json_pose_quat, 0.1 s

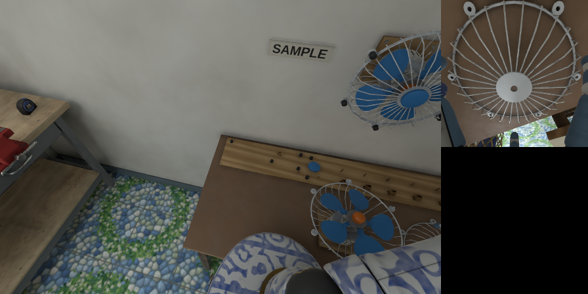R 307 -565 815, 0 0 -100, -88 -48 0, 142, tips 0 -108 127, 94 54 129, -95 55 129. Base. Camera 14 168 1548, 61 14 -78, 23 -97 0
{"arm": {"position": [0.307, -0.565, 0.815], "rotation": [0.001, -0.859, 0.512, 0.002], "gripper": 0.142, "thumb": [0.000, -0.108, 0.127], "index": [0.094, 0.054, 0.129], "middle": [-0.095, 0.055, 0.129]}, "base": [0.000, 0.000, 0.000]}

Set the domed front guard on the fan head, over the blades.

{"arm": {"position": [0.306, -0.565, 0.797], "thumb": [0.000, -0.110, 0.127], "index": [0.095, 0.056, 0.128], "middle": [-0.096, 0.055, 0.128]}}
